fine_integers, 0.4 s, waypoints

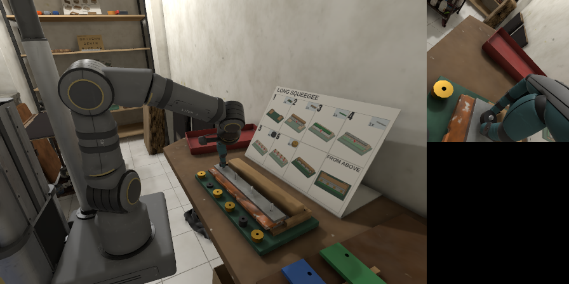R 374 91 924, 0 2 -100, 19 98 2, 8, tips 13 23 105, 13 51 106, 5 37 58. Base. Camera 176 -522 1280, 25 88 -40, 96 -29 -5
37392,9122,92442,2984,31264,274,818,1300,2291,10468,1295,5077,10601,503,3661,5769,0,0,0

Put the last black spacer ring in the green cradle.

36527,8354,94179,2036,31331,259,0,1390,3391,10197,1494,3856,10206,502,3662,5490,-10,-17,-4
